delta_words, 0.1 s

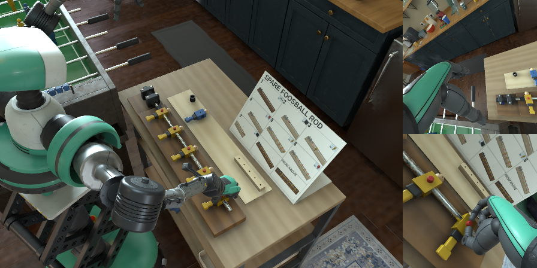R 73 1056 592, -1 100 -9, 70 7 71, 5, tips 18 32 106, 19 59 107, 6 45 63, -10 43 56, -22 42 51. L -254 620 1084, 0 100 0, -60 0 -80, 96, tips 15 12 123, 21 -106 124, 4 -106 125, -13 -107 122, -28 -104 102. Base. Camera 1890, 0 77 64, 100 0 0

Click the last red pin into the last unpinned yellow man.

R down 1 tipaway 0 open 10t500495501i499511501m500499506r500497503l500500503 L right 0 tipaway 0
